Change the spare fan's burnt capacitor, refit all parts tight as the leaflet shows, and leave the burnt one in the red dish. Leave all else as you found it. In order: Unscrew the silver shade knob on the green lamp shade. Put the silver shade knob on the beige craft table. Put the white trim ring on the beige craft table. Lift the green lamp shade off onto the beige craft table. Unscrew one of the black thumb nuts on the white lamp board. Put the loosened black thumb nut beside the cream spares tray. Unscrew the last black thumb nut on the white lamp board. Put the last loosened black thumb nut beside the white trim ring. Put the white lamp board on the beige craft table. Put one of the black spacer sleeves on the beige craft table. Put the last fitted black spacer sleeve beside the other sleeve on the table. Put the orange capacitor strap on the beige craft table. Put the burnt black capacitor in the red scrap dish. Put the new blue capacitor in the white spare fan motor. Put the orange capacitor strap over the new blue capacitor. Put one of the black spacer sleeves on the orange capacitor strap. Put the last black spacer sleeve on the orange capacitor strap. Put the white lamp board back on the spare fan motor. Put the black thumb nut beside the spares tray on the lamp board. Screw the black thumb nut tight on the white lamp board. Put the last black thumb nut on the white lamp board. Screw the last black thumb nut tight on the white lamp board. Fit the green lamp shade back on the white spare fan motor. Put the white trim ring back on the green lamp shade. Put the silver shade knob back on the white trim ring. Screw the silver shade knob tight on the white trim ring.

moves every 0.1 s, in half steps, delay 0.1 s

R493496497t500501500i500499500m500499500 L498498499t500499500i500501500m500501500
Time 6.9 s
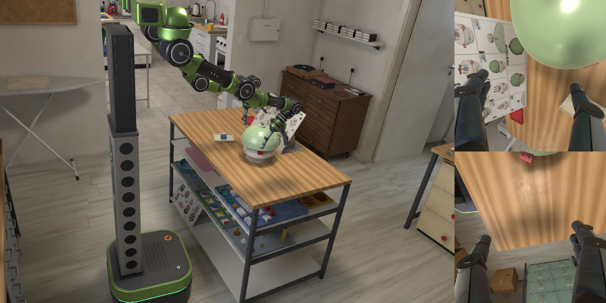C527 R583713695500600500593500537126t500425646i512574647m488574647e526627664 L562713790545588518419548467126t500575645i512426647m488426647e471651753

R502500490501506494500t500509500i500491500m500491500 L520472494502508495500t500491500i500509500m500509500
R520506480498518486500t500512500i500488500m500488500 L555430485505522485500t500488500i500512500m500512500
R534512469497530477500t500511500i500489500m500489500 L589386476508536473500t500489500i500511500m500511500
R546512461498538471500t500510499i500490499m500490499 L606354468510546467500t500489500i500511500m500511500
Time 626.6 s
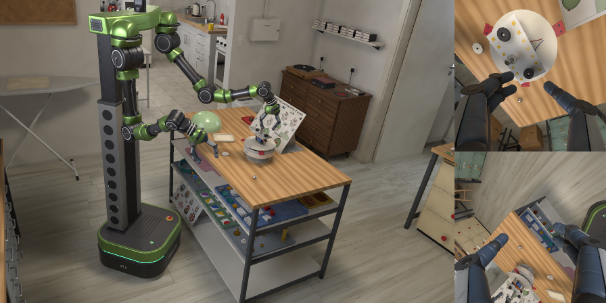C527 R494707632540591501410540516072t500455645i512544647m488544647e396702682 L579708748493600500599507491053t500535645i512463647m488466646e485675774

R541552553528470530500 L378484476479498499500t500504500i500498500m500496500
R535544555528470530500 L354526472475498498500
R531536554528470528500 L340560471471498499500
R526528553525470526500 L335578470471498499500
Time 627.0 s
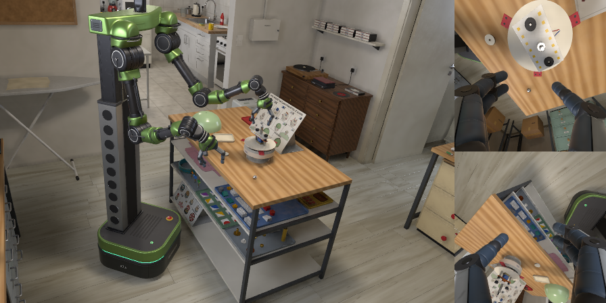C527 R501716640523595521403523505072t500455645i512544647m488544647e406701675 L564703744495599491600505491071t500545645i512456647m488457646e475684775

R521522550523470525500 L335584470471496501500m500499500
R516514547521472524500 L333588469471496501500
R513510542518476522500 L332588467471496499500
R510504537518480520500 L337584468471498499500
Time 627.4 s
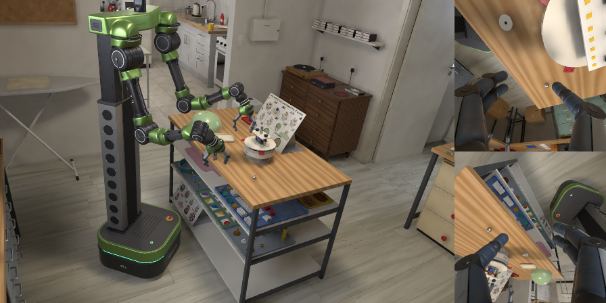C527 R504720648505593536401509491072t500455645i512544647m488544647e415698670 L538715739496597476600503492072t500545645i512456647m488456646e450698782

R505502526512486513500 L359570475475498500500
L388554482479498499500
L416542487484500500500
L433534490487500499500
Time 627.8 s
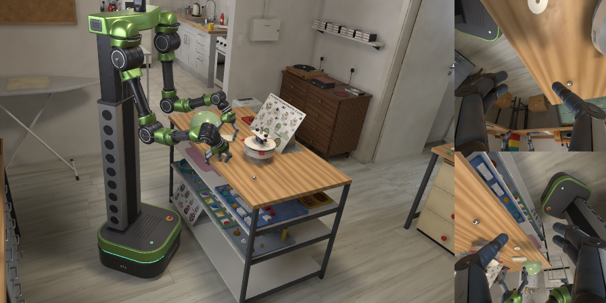C527 R505721653493590543402501482072t500455645i512544647m488544647e420695668 L515727734497593463600501494072t500545645i512456647m488456646e425703791

L450528492490500501500
L461520494
R498498501500500500500 L474512496
L483508498
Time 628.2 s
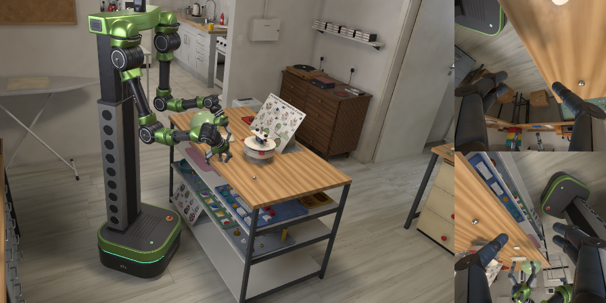C527 R505721653493590543402501482072t500455645i512544647m488544647e421695668 L506732732497590458600500494072t500545645i512456647m488456646e415703795

L490504501498500501500
hold
L496500501
hold
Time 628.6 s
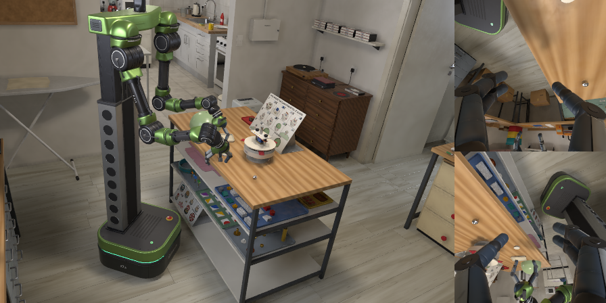C527 R505721653493590543402501482072t500455645i512544647m488544647e421695668 L504733732497590457600501494072t500545645i512456647m488456646e414702796

hold
B500500502
B500500507
B500500515
B500500523
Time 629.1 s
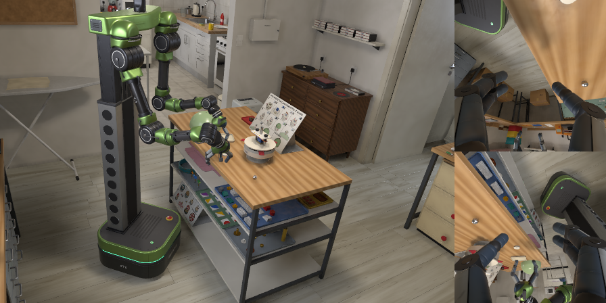C527 R506721654492590543402501481072t500455645i512544647m488544647e421695668 L504733733497590456600501495072t500545645i512456647m488456646e413702797

B500500531
B500500538
B500500546
R498498502 B500500553
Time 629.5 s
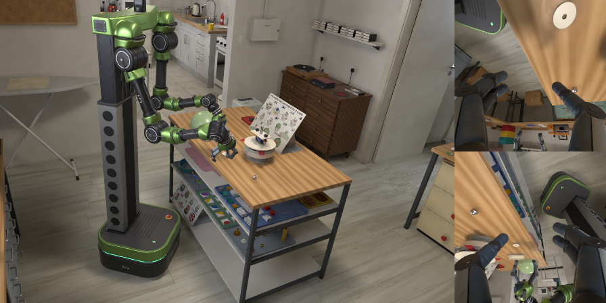C527 R514721665489590542404501473072t500455645i512544647m488544647e428695672 L505733743501590456600501503072t500545645i512456647m488456646e409702799

B500500559
B501500564
B501500569
B500500574
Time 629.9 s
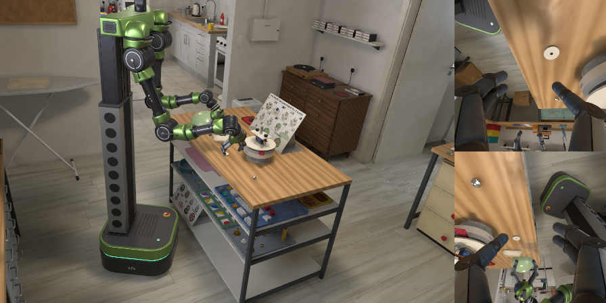C527 R526721688482590540410501457072t500455645i512544647m488544647e440695680 L504733764508590457598501520072t500545645i512456647m488456646e399702802

B500500578
B500499580
B500499582
B500500584
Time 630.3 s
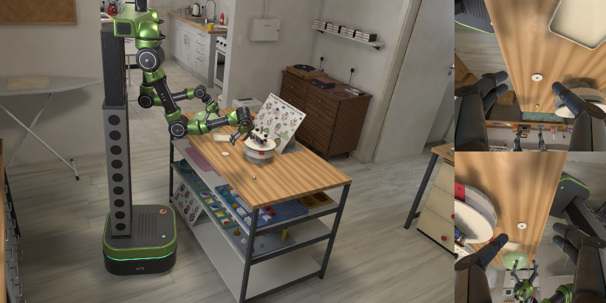C527 R535721721473590534422501437072t500455645i512544647m488544647e454695694 L497733790518590460591501542072t500545645i512456647m488456646e386702803

B501500585
B501500585
B500500584
B500500582
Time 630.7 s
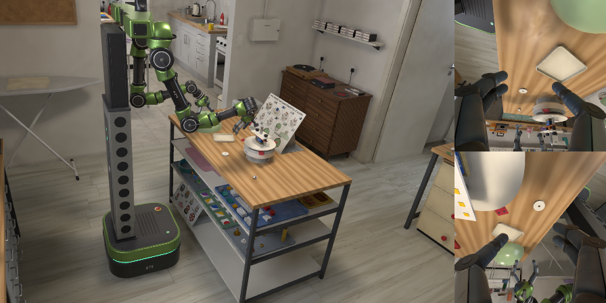C527 R537721759465590527440501420072t500455645i512544647m488544647e465695712 L483733816527590466577501563072t500545645i512456647m488456646e372702802

B500500580
B500500577
B500500573
B501500568
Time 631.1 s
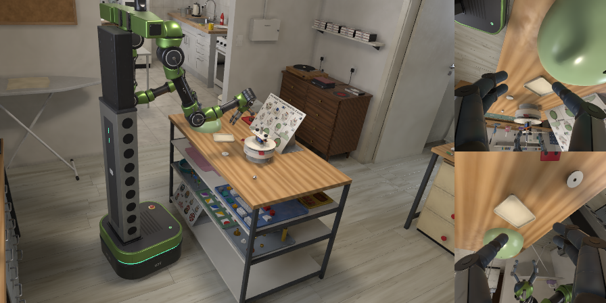C527 R530721794460590518461501408072t500455645i512544647m488544647e470695732 L463733837535590473560501580072t500545645i512456647m488456646e359702797

B501500562
B500500556
B500500550
B500500544
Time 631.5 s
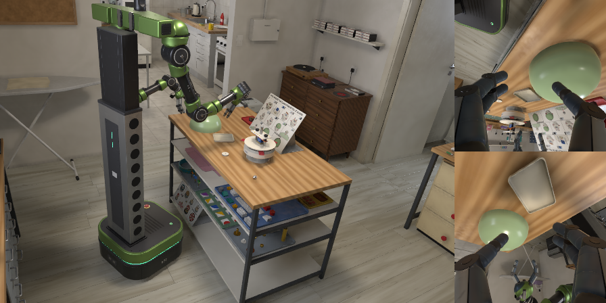C527 R518721820457590510479500402072t500455645i512544647m488544647e472695748 L445733850539590480544501590072t500545645i512456647m488456646e350702791

B500500537
B500500529
B500500520
B500500512
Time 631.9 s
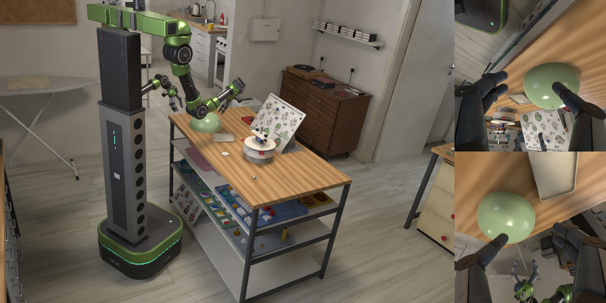C527 R509721835457590505490501401072t500455645i512544647m488544647e471695758 L432733856541590485534501594072t500545645i512456647m488456646e345702786

hold
hold
R502506503 L504502502
R520538532 L533518530
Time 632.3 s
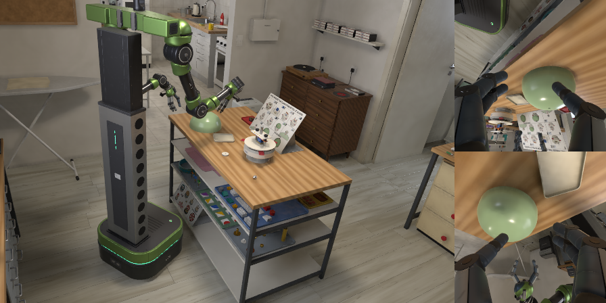C527 R507721837457590504492501400072t500455645i512544647m488544647e470695760 L430733857541590486532501595072t500545645i512456647m488456646e344702786

R541578564 L566540559500502500500
R556612590498502501500 L590562578
R559632595 L594580580
R541652576 L573606555
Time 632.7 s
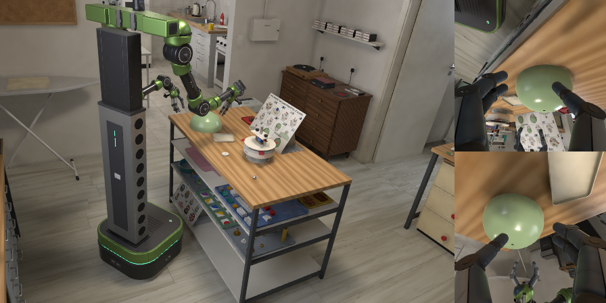C527 R512730845456590504492500400072t500455645i512544647m488544647e475692765 L438738863541590485532501595072t500545645i512456647m488456646e351703793

R517658546 L548622528502500499500
R493632520 L525606504
R481590506 L518574495
R479554503 L512544493
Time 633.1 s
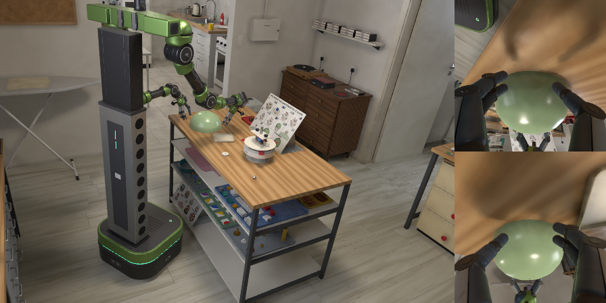C527 R517754855455589503491499400072t500455645i512544647m488544647e482684774 L448756871541590484533501594072t500545645i512456647m488456646e359702800

R480536502 L513530495
R488524502 L510520497
R491516500 L508512498
hold
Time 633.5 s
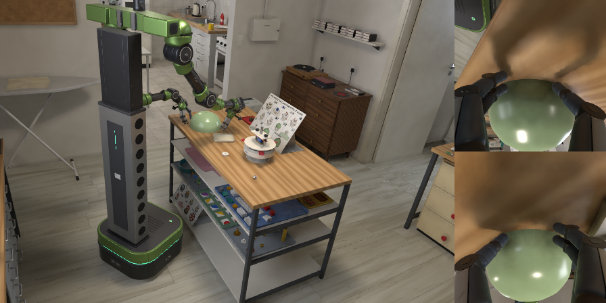C527 R514762856456590504491500400072t500455645i512544647m488544647e482684775 L450762870541590485533501594072t500545645i512456647m488456646e360702801

hold
hold
hold
R497498499
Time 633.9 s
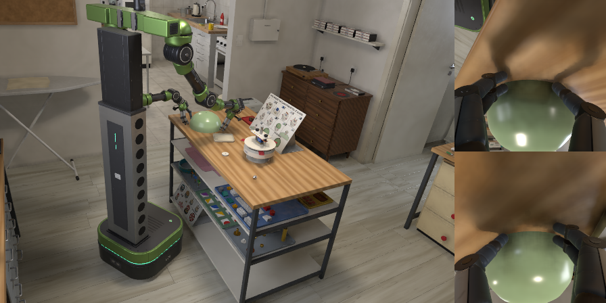C527 R514763856456590504491500400072t500455645i512544647m488544647e482684775 L451763870541590485533501594072t500545645i512456647m488456646e360702802

hold
hold
hold
R497498499 L498500501
R498496501
hold
L497500499
R497498499 L497500499i500501499
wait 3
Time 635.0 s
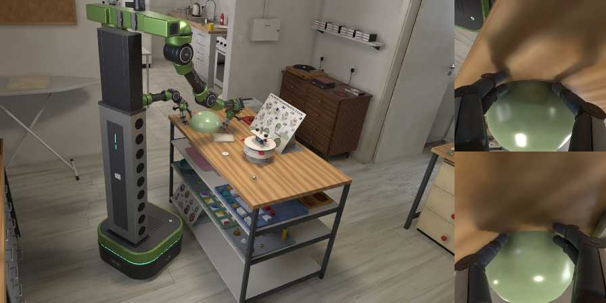C527 R514763856456590504491500400072t500455645i512544647m488544647e482684776 L451763870541590485533501595072t500545645i512456646m488456646e360702802

R492498498 L503498498
R487500498 L508498498
R484500500 L512498498i500500501
R482500501 L514500497
R482498501 L514500497
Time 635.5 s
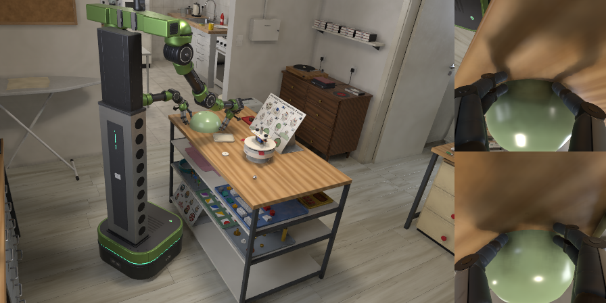C527 R512763856456590504491500400072t500455645i512544647m488544647e481685775 L452763870541590485533501594072t500545645i512456646m488456646e361702802

R480498502 L513500495
R480498502m500498500 L515500494
R479500503 L516500496501500497500
Rt500500501m500495500 L516500496m500503501
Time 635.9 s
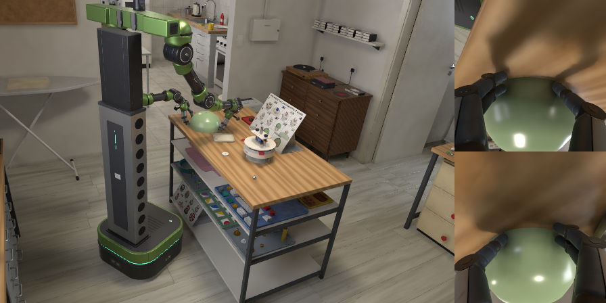C527 R511763856457590504491500400074t500455645i512544647m488548647e479685775 L453763870540590485533501594074t500546645i512456647m488453646e362701803

R480500502m500493500 L516498496m500505501
R480496502t500500501m500491500 L513494495
R480492502m500489500 L513490495m500507501
R480484502m500488500 L513482495m500508501
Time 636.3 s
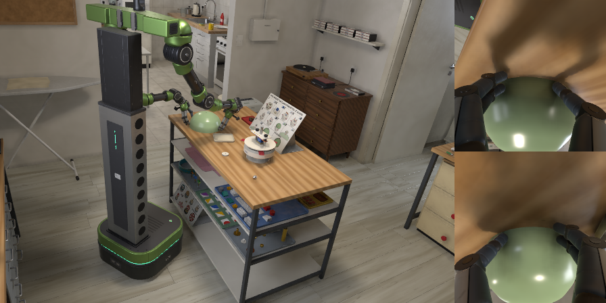C527 R511762857458590504491500400075t500454646i512544647m488550646e479686774 L453763870540590485533501595075t500546645i512456647m488452646e362701803

R479474500m500487500 L514468497t500499501
R479446500m500486500 L513438495m500508501
R478416498m500486500 L513408495t500496500i500502500m500504500
R479392500t500502500m500485500 L513386495t500493500i500505500m500505500
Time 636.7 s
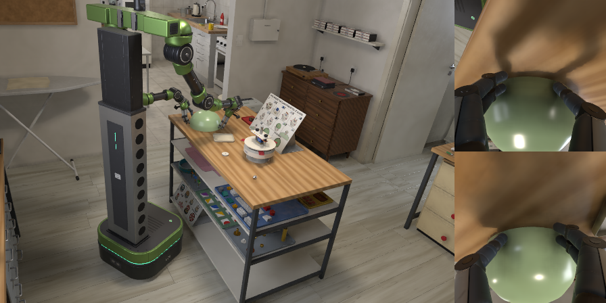C527 R511758857458591504491500400076t500453646i512544647m488549646e478687773 L453760870540591485533501595075t500547646i512456647m488453647e362702802

R479382500m500484500 L513376495
R480380502 L513374495
R481378504t500503500m500483500 L512372493
R481378504m500482500 L514372492
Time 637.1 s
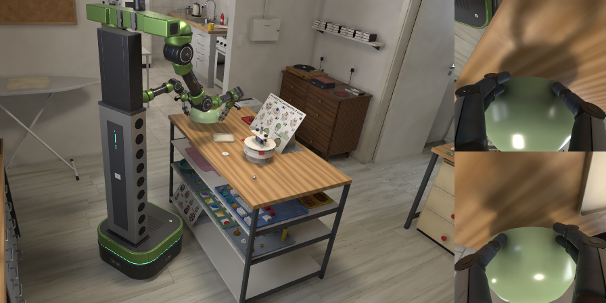C527 R511741856458591504491500400076t500453646i512544647m488549646e476689771 L453742870540591486532500595072t500545646i512460647m488451646e362701802

R482376501t500504500m500481500 L514370492
R482376501m500480500 L514370492t500496500i500499500m500506500
R480378502m500479499 L516370491t500498500i500498500m500505500
R480378502t500505500m500479499 L514370492i500497500m500504500
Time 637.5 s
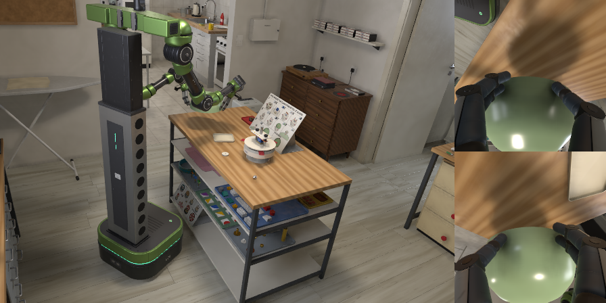C527 R511722856458591504491500400076t500453646i512544647m488549647e477688772 L453723870540591486532500595072t500544646i512461647m488450646e365701805

R485382506m500478499 L518374495t500499500
R507400512m500477498 L539392501t500499500
R531424519t500506500 L564418507
R545452523m500476498 L578448511
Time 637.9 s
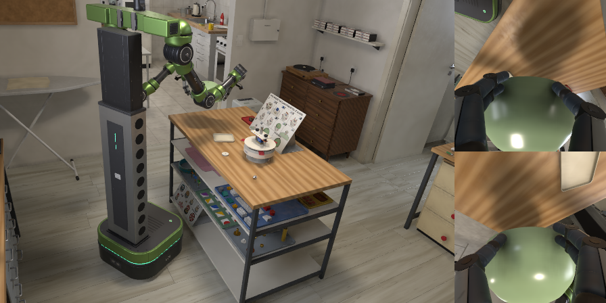C527 R512704857458591504491500400076t500452645i512544647m488548647e481684776 L454704870540591486532500595074t500545645i512458647m488450646e371698811

R548476523t500507500 L580470512t500496500i500501500m500506501
R542490522t500508499m500475497 L575484510
R533496518 L566490506
R521498516t500509500m500474497 L554492502
